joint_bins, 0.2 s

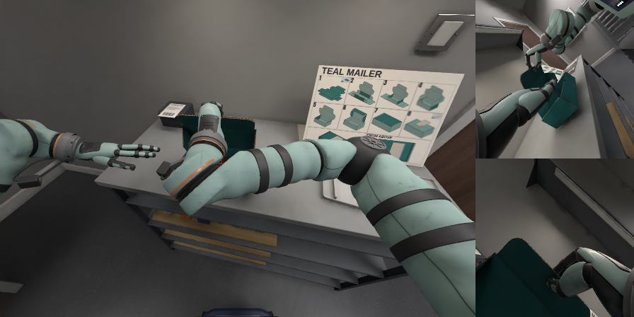R joints 99 23 -68 113 55 -149 144, 544 56 1057, 81 -6 -59, 58 -4 81, 0, tips 12 36 102, 15 46 105, 1 45 106. L joints 32 69 2 104 144 -87 -23, 485 280 945, 11 -37 -93, -25 89 -38, 28, tips 55 -81 65, 22 -118 85, 3 -126 89. Torso joints 155. Base. Head 0 31. Camera 209 2 1268, 70 0 -71, 0 -100 0

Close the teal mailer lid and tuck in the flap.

128 128 128 128 128 128 128 0 128 128 128 128 128 128 128 128 128 128 128 128 128 128 128 128 76 127 127 127 128 128 127 128 128 128 128 128 128 128 128 128
